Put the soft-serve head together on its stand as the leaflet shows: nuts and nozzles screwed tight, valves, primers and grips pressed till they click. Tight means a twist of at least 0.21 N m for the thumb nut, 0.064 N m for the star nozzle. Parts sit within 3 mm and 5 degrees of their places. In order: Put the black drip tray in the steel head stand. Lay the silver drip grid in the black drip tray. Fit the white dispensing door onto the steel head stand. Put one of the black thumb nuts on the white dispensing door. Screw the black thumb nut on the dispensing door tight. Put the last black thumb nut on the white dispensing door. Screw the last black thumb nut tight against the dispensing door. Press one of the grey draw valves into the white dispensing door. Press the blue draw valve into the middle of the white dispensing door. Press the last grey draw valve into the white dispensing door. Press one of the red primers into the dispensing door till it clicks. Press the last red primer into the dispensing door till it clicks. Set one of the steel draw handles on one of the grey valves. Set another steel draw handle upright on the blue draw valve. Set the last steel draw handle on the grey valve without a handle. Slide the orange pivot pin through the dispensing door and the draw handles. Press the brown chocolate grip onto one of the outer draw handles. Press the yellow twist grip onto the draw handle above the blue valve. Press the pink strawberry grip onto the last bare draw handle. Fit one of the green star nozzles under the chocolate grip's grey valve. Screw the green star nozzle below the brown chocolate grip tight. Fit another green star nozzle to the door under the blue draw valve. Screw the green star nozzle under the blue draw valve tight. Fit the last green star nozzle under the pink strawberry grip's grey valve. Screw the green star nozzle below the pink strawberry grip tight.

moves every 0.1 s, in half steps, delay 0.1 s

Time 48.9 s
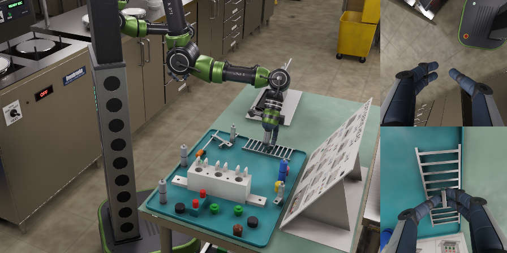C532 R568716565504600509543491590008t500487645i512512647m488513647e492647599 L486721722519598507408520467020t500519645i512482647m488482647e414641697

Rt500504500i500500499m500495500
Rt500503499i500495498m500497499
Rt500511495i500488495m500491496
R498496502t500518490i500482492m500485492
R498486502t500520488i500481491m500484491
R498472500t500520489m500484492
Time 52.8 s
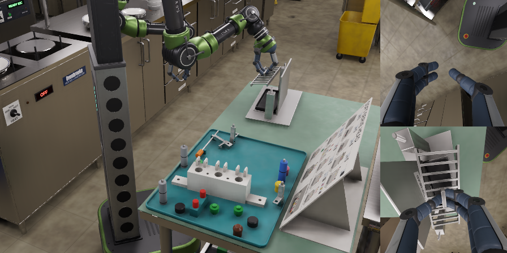C532 R578686655509600497411509545002t500490644i512509647m488510646e490647612 L487721723519598507408520467020t500519645i512482647m488482647e414641698

R528590503
R519568497
R511542496
hold
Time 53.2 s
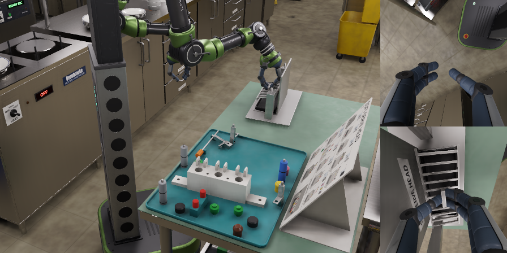C532 R583703657505600495407507537002t500490644i512509647m488510646e495646615 L486721722519598507408520467020t500519645i512482647m488482647e414641697

hold
Rt500518491i500481491m500483492
hold
R498498498
hold
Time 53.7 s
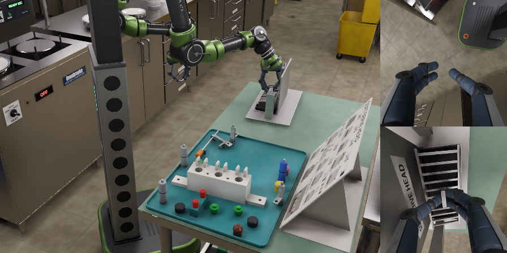C532 R584706657505600495407507537002t500490644i512509647m488510646e495646615 L486721723519598507408520467020t500519645i512482647m488482647e414641697

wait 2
R498500498
R500504498
R501510496502500498500
R501512496
R501512496
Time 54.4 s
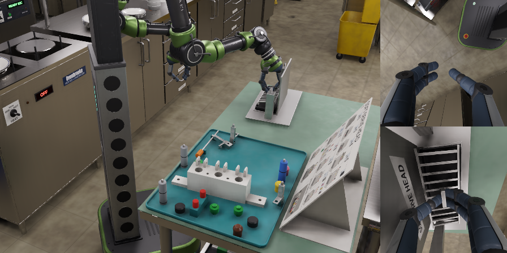C532 R584706657505600495407507537002t500490644i512509647m488510646e495646615 L486721723519598507408520467020t500519645i512482647m488482647e414641697

R500510498
R498510500
R498510500
R498510500
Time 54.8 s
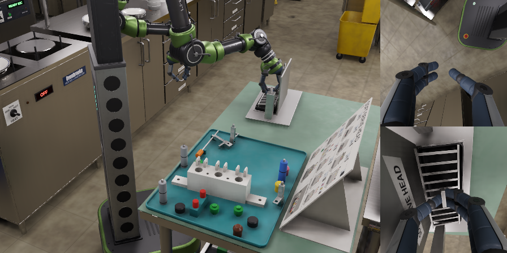C532 R584709656506600496408507537002t500490644i512509647m488510646e495646615 L486721723519598507408520467020t500519645i512482647m488482647e414641697

R498510500
R498508500
R498510500
R498508500498500498500
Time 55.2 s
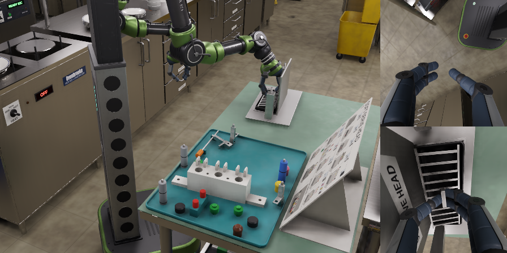C532 R584711657506600496407507537002t500490644i512509647m488510646e495646615 L487721723519598507408520467020t500519645i512482647m488482647e414641697

R498508500499500496500
R496508499497500493500
R498498500500500500500
hold
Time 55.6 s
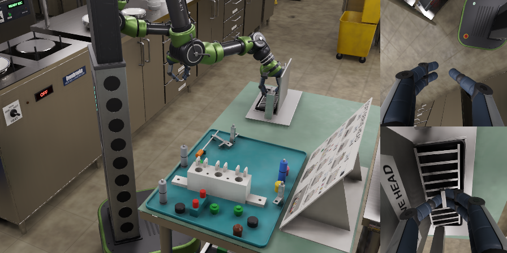C532 R585712657508600495408509537002t500490644i512509647m488509646e495645615 L486721722519598507408520467020t500519645i512482647m488482647e414641697

hold
hold
hold
hold
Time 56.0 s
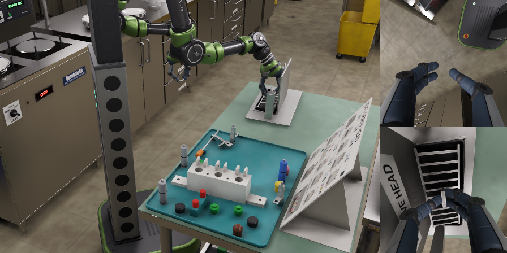C532 R585712657507600495408508537002t500490644i512509647m488509646e495645615 L487721723519598507408520467020t500519645i512482647m488482647e414641697

R496498499
R494494499
R492492497500498500500
R492496497
R494502497
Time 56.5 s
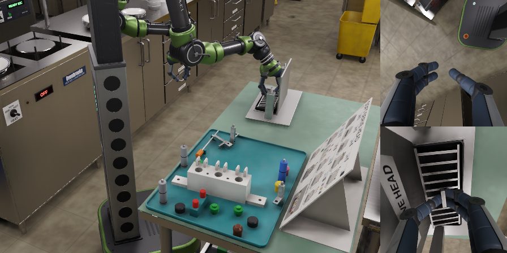C532 R584711657507600495408508537002t500490644i512509647m488509646e495646615 L487721723519598507408520467020t500519645i512482647m488482647e414641697

R496506497498500498500
R496506497497500495500
R498506500497500493500
R498508500497500491500
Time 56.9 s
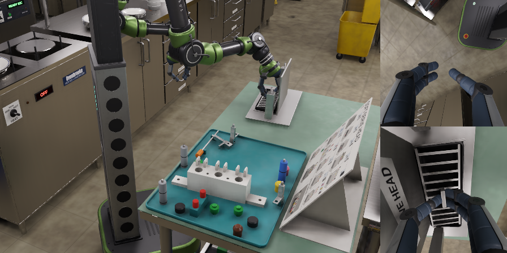C532 R584712656508600495407509537002t500490644i512509647m488509646e494646615 L486721722519598507408520467020t500519645i512482647m488482647e414641697

R500508498497500491500
R500508498497500491500
R500508498497500493500
R498506498t500520490i500483493m500485493
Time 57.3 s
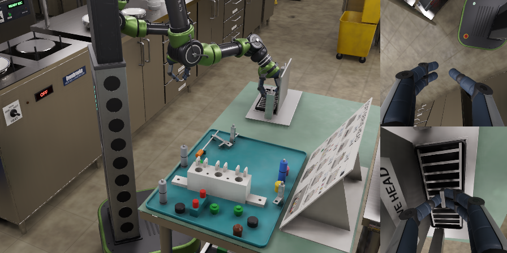C532 R584713656512599493408514536002t500489645i512508646m488508645e493646614 L486721722519598507408520467020t500519645i512482647m488482647e414641697

R498498498500500500500
hold
hold
hold
